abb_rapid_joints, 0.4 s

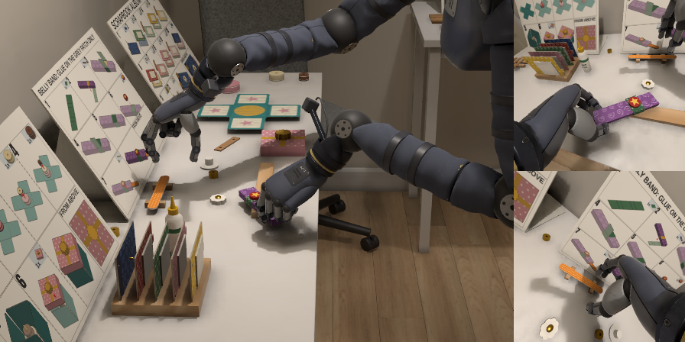R joints 46 15 -59 79 15 -70 54, 632 -55 86, 3 0 -100, 100 0 3, 59, tips 15 9 124, 24 82 125, 6 85 125, -10 40 66, -22 39 60. L joints -8 13 -32 116 -19 -68 78, 426 83 28, 19 -38 -90, -84 -53 5, 16, tips 14 -26 124, 15 -68 125, 6 -45 63, -10 -43 56, -22 -42 51. Torso joints 763. Camera 341 1471 740, 8 -91 -41, -100 -7 -3
T_ROB_R: MoveAbsJ [46.0,15.2,-58.6,78.7,15.0,-70.2,53.8], vmax, fine, tool0;
T_ROB_R: g_MoveTo 59.1;
T_ROB_R: Set_thumb [15.0,9.4,124.4];
T_ROB_R: Set_index [23.7,81.9,125.4];
T_ROB_R: Set_middle [6.3,85.1,125.1];
T_ROB_R: Set_ring [-9.8,40.1,66.2];
T_ROB_R: Set_little [-21.5,39.3,59.9];
T_ROB_L: MoveAbsJ [-8.5,12.6,-31.7,115.7,-18.5,-68.1,78.5], vmax, fine, tool0;
T_ROB_L: g_MoveTo 15.9;
T_ROB_L: Set_thumb [14.4,-25.9,124.3];
T_ROB_L: Set_index [14.9,-68.5,125.1];
T_ROB_L: Set_middle [6.4,-45.3,62.8];
T_ROB_L: Set_ring [-9.7,-42.5,56.1];
T_ROB_L: Set_little [-22.0,-41.8,51.3];
Set_torso [762.9];

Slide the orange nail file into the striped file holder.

T_ROB_R: MoveAbsJ [46.8,13.4,-58.6,73.4,15.0,-67.0,52.8], vmax, fine, tool0;
T_ROB_R: g_MoveTo 35.1;
T_ROB_R: Set_thumb [15.0,22.2,124.5];
T_ROB_R: Set_index [23.7,70.7,125.5];
T_ROB_R: Set_middle [6.3,73.2,125.1];
T_ROB_R: Set_ring [-9.8,40.1,66.3];
T_ROB_R: Set_little [-21.4,39.4,59.9];
T_ROB_L: g_MoveTo 1.0;
T_ROB_L: Set_thumb [14.6,-34.0,122.8];
T_ROB_L: Set_index [16.0,-60.2,123.3];
T_ROB_L: Set_middle [6.4,-44.5,62.4];
T_ROB_L: Set_ring [-9.8,-42.7,55.9];
T_ROB_L: Set_little [-21.4,-40.9,52.0];
